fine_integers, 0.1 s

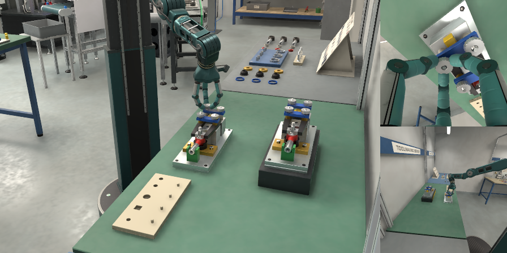R 567 114 130, 6 -1 -100, 96 -28 6, 20, tips 0 -17 151, 16 9 152, -16 9 152. Base. Camera 1832 -442 699, -84 32 -43, 37 93 -2
56656,11367,12957,24812,18603,636,1983,0,-1734,15094,1616,933,15164,-1615,932,15172,0,0,0

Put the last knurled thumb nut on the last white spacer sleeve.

56274,11609,13143,28630,12661,129,486,0,89,14119,-826,-391,13617,979,-364,13475,-1,0,5
